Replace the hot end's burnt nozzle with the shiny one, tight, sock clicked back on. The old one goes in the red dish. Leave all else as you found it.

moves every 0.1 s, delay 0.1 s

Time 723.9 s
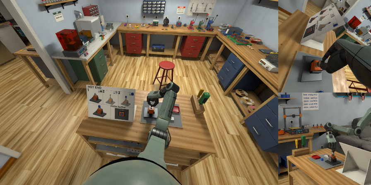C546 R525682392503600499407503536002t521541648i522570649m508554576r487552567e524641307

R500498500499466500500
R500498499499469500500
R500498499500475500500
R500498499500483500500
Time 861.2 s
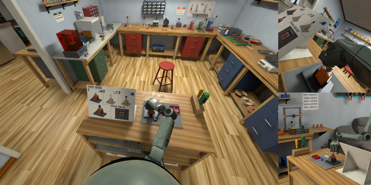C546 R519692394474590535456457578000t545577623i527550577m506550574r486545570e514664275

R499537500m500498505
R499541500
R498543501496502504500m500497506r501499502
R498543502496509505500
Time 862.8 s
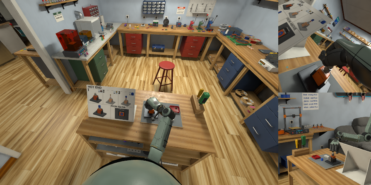C546 R519689394480591537457458580000t545577623i527550577m507546582r487546571e512664272

R500488501m500502500
Rm500501496
R500498499m500501495
R500500500m500501495
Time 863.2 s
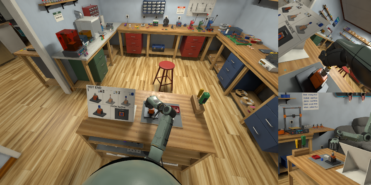C546 R519686394480591537457458580000t545577623i527550577m507548580r487546571e513664273

R501500501
hold
hold
R499503496499498501500
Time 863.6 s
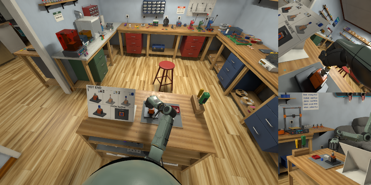C546 R519686394479591537457458580000t545577623i527550577m507549577r487546571e513664273

R498506491498496503500
R499508491498495503500
R500510495499495501500
R500507499
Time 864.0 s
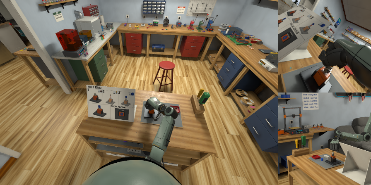C546 R518689391474591533453458578000t545577623i527550577m507549577r487546571e514664273

R500503500500499500500
hold
hold
R500505500
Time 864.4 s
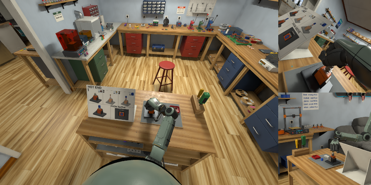C546 R518690391474591533453458577000t545577623i527550577m507549577r487546571e514664274

R500510500
R500512500
R500515500499500500500
R500520500
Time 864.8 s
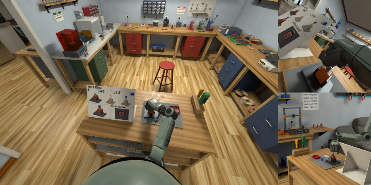C546 R519692392475591534452458577000t545577623i527550577m507550575r487546570e514664275

R499524499r500499501
R499528499
R499531500497501503500
R499532501497507504500m500497504r500498502
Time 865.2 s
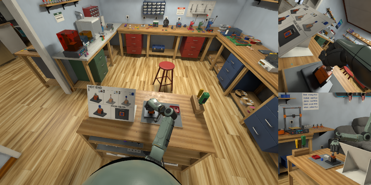C545 R519692393477591536452458577000t545577623i527550577m507551574r487546569e514664276

R498533502497514504500
R498533503497518505500m500496505
R498533503497517506500m500496506r500497502
R498533502497510506500r500497502
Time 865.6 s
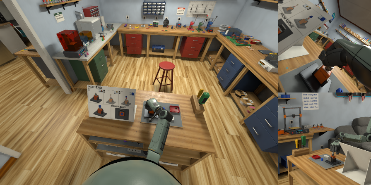C545 R520692395487590541472457586000t545577623i527550577m507549574r486546570e509667269

hold
Rm500497507
Rr501498501
R499534500497501505500m499498508
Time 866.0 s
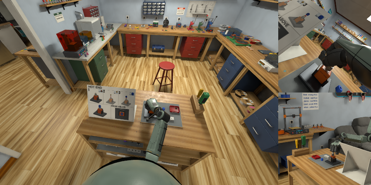C545 R519692395489590541475457587000t545577623i527550577m508548574r486545571e508667268

R499534501497508506500
R499535503497514506500
R499535504498517506500m499499508
R499535504498517506500m500499509
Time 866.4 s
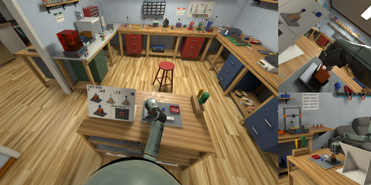C545 R520692397496590543492457590000t545577623i527550577m507547574r487545572e505668264

R499535503498510506500
Rm500499510r500498499
R499535501497499505500r500498498
Rm499500511
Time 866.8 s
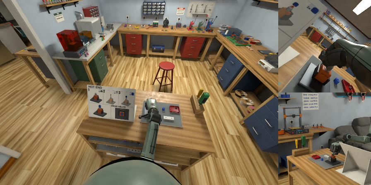C545 R520692397500590544501456590000t545577623i527550577m507547574r487545572e503669263

hold
R499533501
R499527501m499500512r501498497
R499518501m499501512
R499509501
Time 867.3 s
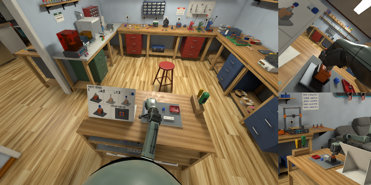C546 R520692396499591542501458591000t545577623i527550577m507547577r487544570e503669262

R500500503m500501510r500500499
R501489504r499500499
R502479504m500501506r499501500
R505475503495497501500m500500496r499502501
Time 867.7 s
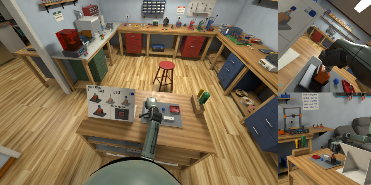C546 R519687395497591542502458591000t545577623i527550577m506548587r487544569e503668261

R509475502490496499500m500500493r500502502
R517478503488495499500m501500492
R525485505487495498500m501501494r500500501
R533492507487495498500
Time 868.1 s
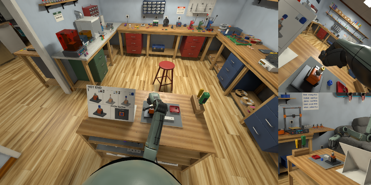C546 R527678396497597526494474596000t545577623i527550577m507548579r487545571e509664275

R538498507487495498500
R542506506487495498500
R542514507488495498500
R538522508489496498500
